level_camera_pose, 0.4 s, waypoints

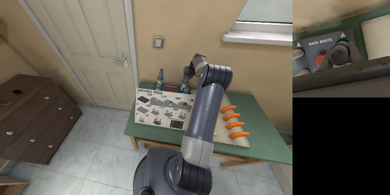R 359 549 677, 5 94 34, 99 0 -15, 37. Base. Head 10 51. Camera 769, 0 77 63, 100 0 0
R590637419505594534599500485037 B500500500 E500500

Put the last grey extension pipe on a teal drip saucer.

R590638419505594535599500484000
